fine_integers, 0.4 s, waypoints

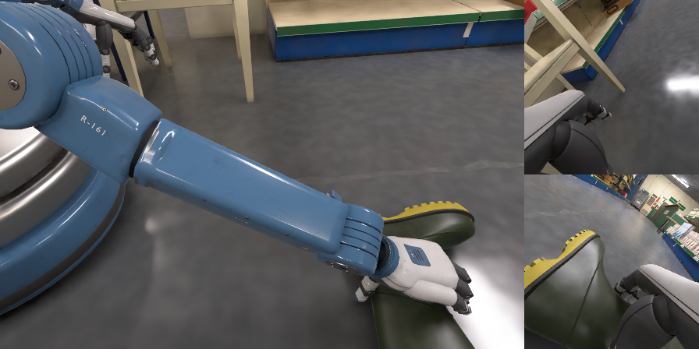R 470 -882 36, 10 -5 -99, 71 -70 11, 136, tips 21 -16 175, 30 149 177, 6 149 178, -18 150 173, -40 147 146. L 475 17 277, 0 0 -100, -100 0 0, 136, tips 21 15 175, 30 -148 177, 6 -149 178, -18 -150 173, -40 -147 146. Camera 86 -883 613, 54 52 -67, 66 -75 -5
46970,-88218,3559,28157,11797,1153,13630,2128,-1559,17524,2989,14852,17695,567,14920,17793,-1775,14977,17267,-3985,14707,14584,47494,1665,27678,22220,-22206,-55,13630,2135,1546,17529,2993,-14846,17697,564,-14900,17791,-1779,-14976,17267,-3980,-14705,14584

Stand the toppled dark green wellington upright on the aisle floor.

46955,-88204,3718,28152,11802,1147,13511,2128,-1060,17624,2989,14352,17795,567,14420,17793,-1775,14476,17267,-3985,14406,14784,47498,1670,27688,22220,-22206,-30,13630,2134,1546,17529,2993,-14846,17697,563,-14899,17792,-1780,-14975,17267,-3981,-14705,14585
